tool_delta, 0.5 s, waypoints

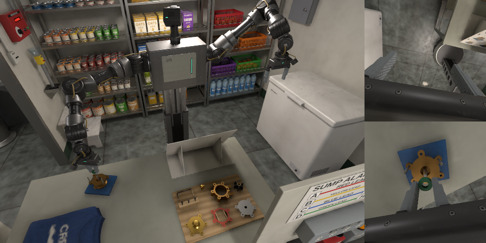R -526 874 665, 0 100 0, -99 0 11, 27. L 528 541 1044, 0 100 0, -97 0 -25, 110. Base. Camera 1023, -2 63 78, 100 4 0

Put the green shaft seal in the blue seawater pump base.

R501500526500500500473 L500500500
